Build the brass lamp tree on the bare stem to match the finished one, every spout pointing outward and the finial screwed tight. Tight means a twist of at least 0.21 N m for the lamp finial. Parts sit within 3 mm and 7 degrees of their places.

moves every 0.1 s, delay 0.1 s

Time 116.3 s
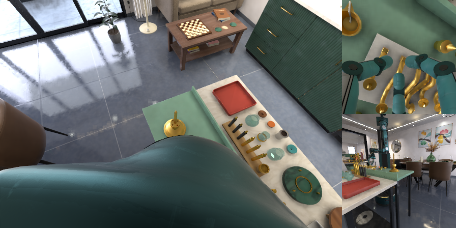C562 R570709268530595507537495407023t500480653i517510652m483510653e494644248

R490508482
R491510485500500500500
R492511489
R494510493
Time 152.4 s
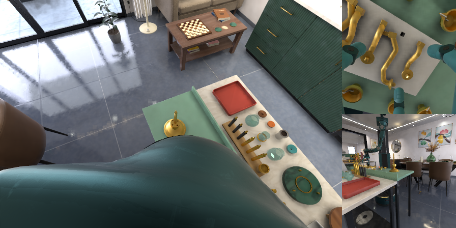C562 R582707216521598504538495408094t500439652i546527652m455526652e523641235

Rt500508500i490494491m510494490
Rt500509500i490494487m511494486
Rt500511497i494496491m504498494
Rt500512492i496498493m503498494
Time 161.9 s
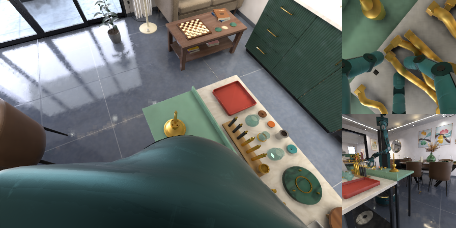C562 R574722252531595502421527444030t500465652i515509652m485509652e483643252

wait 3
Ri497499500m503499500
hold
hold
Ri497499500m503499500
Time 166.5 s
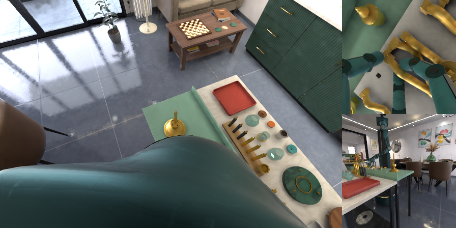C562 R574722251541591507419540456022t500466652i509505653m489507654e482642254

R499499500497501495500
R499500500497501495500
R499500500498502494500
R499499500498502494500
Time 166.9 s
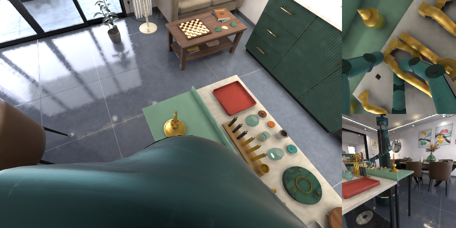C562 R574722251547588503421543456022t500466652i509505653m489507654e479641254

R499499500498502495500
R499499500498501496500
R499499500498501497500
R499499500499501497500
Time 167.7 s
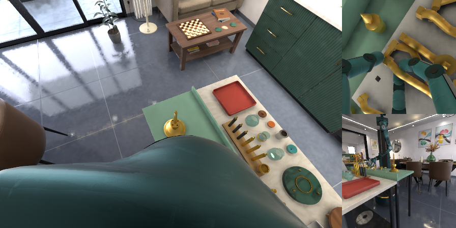C562 R573721250556583498424549457021t500466652i508505652m489506654e477641253

hold
Rt500502501i502501500m502499498
Rt500502502
Rt500502501i503502500
Rt500504501i501501500m503498498
Rt500505500i499500500m505497497
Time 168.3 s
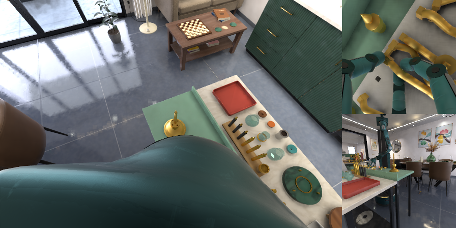C562 R573721250556583498424549457021t500468654i511506653m490506653e477641253

Rt500506500m505497497
Rt500506499i497499500m505497498
Rt500507499
Rt500507498i496498499
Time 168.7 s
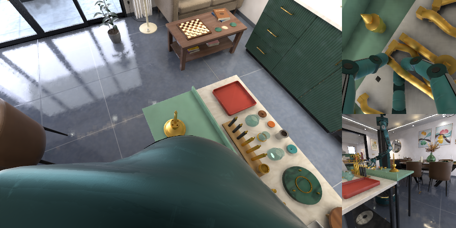C562 R573721250556583498424550457017t500473654i511506653m490506653e477641253

Rt500507498i495497498
Rt500508498i495497497
hold
hold
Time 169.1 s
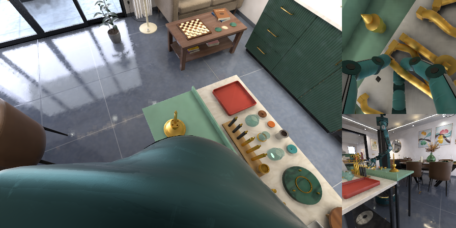C562 R573721250556583498424550457014t500477653i510506654m490506653e477641253

hold
R499500499
hold
hold
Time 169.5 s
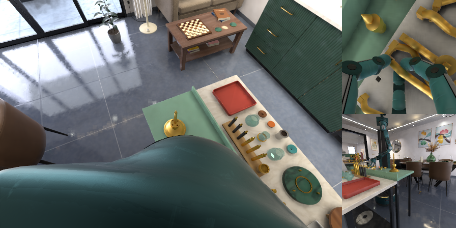C562 R573721250556583498425550457014t500477654i510506653m490506653e477641253

R499500499
hold
hold
R500500498
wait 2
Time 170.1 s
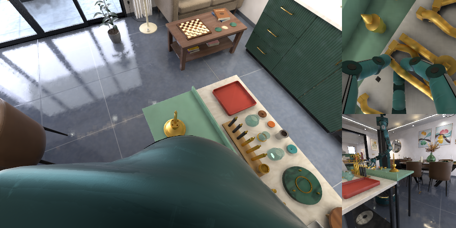C562 R573721250556583498425550457014t500477654i510506653m490506653e477641253

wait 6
R499500500
R499500501
hold
R499500500
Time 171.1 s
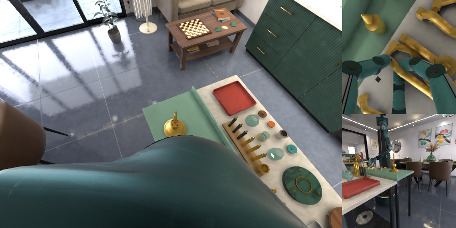C562 R573721250556583498425550457014t500477654i510506653m490506653e477641253

hold
hold
Rt500497499i497498499m504498499
hold
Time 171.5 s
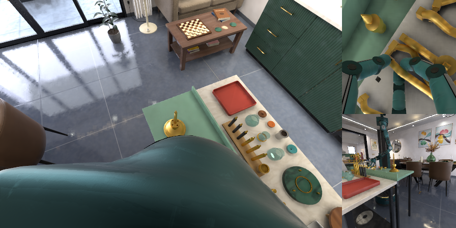C562 R573721250556583498425550457014t500477654i510506653m490506653e477641253

Rt500497499i497498500
Rt500496499m505497498
Rt500496499i496498498m506497497
Rt500494501i495497497
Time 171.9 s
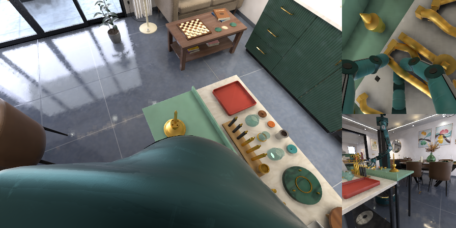C562 R573721250555583498424549457015t500473653i509505654m491505654e477641253

hold
hold
hold
hold
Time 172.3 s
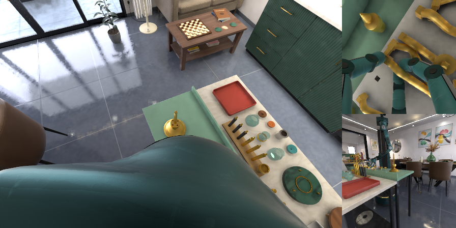C562 R573721250555583498424549457017t500467653i508505653m492505653e477641253

R501499500500500499500
R501499500500501498500
R500500500501501497500
R499500500502500496500
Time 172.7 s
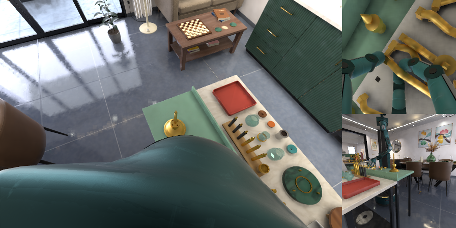C562 R573721250557582498425551458017t500467654i508504653m492505653e477641253

R500500500502501495500
R500499500502501495500
R500500500502501496500
R500500500502501496500
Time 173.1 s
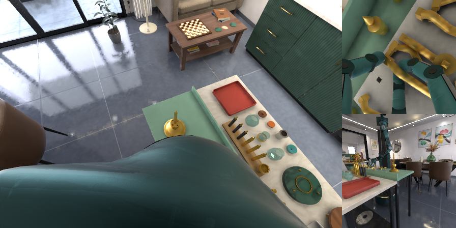C562 R573721250562579499428556460017t500467654i507504653m492505653e477641254

R501500500501501496500
R500499500
R500499500501500499500
hold
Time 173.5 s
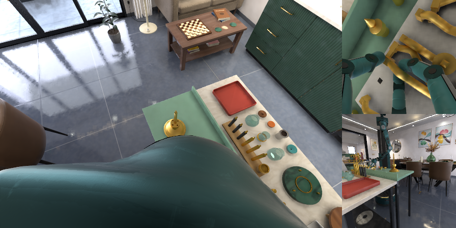C562 R573721250565576500430560461016t500467654i507504653m492505653e478641254

hold
hold
Rt500506500i501500500m501499499
hold
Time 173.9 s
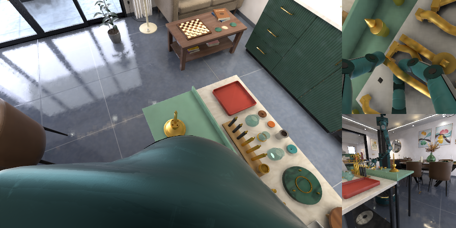C562 R573721250565576501430561462016t500467654i507504653m492505653e478641254

Rt500506499m502499498
Rt500507499m503498498
Rt500507498i500500499m505497497
Rt500507499i499500499
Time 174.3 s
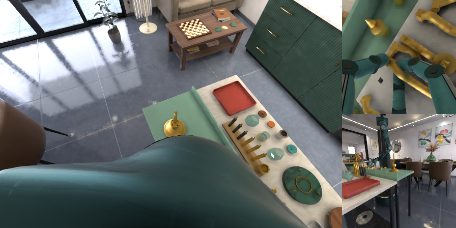C562 R573721250566575501430561462014t500474653i508505653m491505653e478641254

hold
hold
hold
R500500500499500501500t500502499i498499500
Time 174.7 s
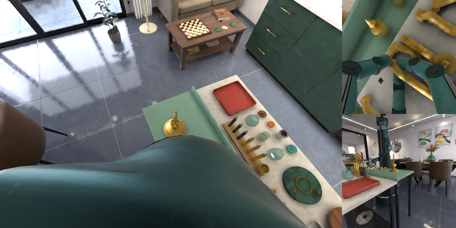C562 R573721250566575501430561462012t500477653i508505653m491505653e478641254

R500499501499500502500t500502498
R500499501499500503500t500503498i497498500
R500499500499500503500t500504498i497498499
R500499500498500503500t500506498i496498498
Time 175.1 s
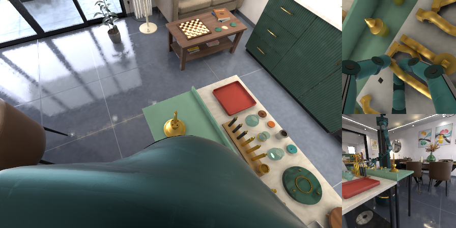C562 R573721251564577500429559461012t500477652i508505653m491505653e478641254

R500498501498500503500t500507498i497498498
R501497501499500504500
R501496500499500504500
R501496501498500503500
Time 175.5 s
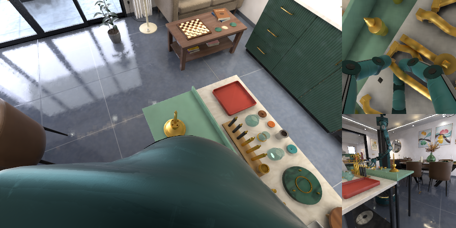C562 R573721251560580498426555460012t500478652i507504653m490506654e476641253

R501496501498500503500
R501497501499500503500
R501497500499500503500
R500497501499500503500
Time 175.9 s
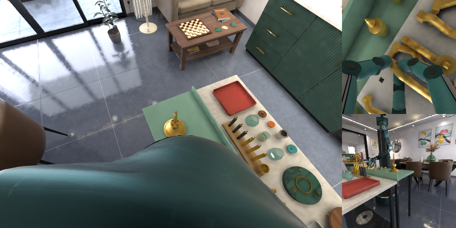C562 R574719251557582496424551459012t500478652i507504653m489506654e476640251

R501497501499500502500
hold
R500499500
hold
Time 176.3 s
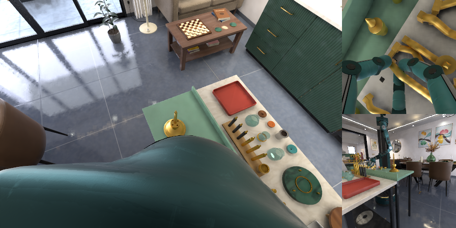C562 R574718251554584495423548458012t500478652i507504653m489506654e475640251

hold
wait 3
R500501501
hold
hold
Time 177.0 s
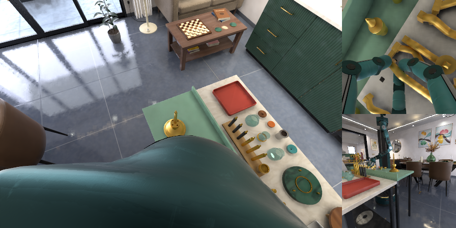C562 R574719251555584496423548459012t500478652i507504653m489506654e475640250

hold
R500498500
R500496500
R500496500500500501500
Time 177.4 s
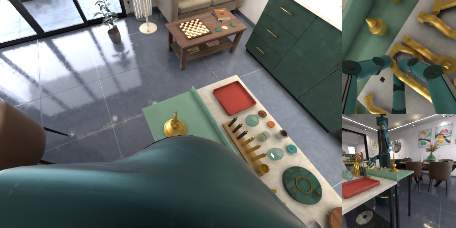C562 R574718251555584495423548458012t500478652i507504653m489506654e475640250

R499496500
R499495500499500502500
R500495500
R500495500
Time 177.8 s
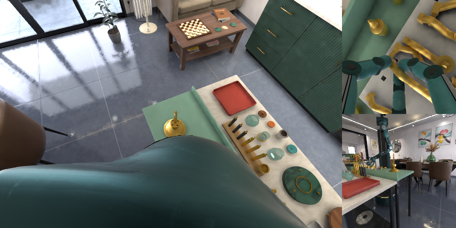C562 R574716251553585495422546458012t500478652i507504653m489506654e474640250

R500496500500500501500
hold
hold
hold
